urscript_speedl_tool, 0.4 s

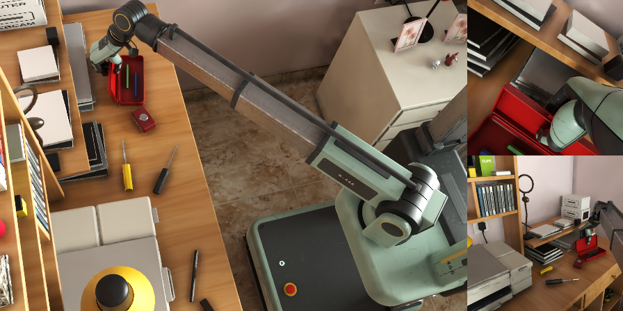R -197 1320 856, 20 98 1, -97 20 -13, 6, tips 15 37 123, 20 59 125, 4 59 124, -12 58 122. Camera 2142, 11 90 41, 99 -12 0

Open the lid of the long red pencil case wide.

speedl(in_tool([0.001, -0.021, -0.062, -0.06, -0.01, 0.00]), a=5)
rq_move(137)
set_thumb([0.000, -0.046, 0.002])
set_index([0.000, 0.040, 0.001])
set_middle([0.000, 0.041, 0.002])
set_ring([0.000, 0.044, 0.000])
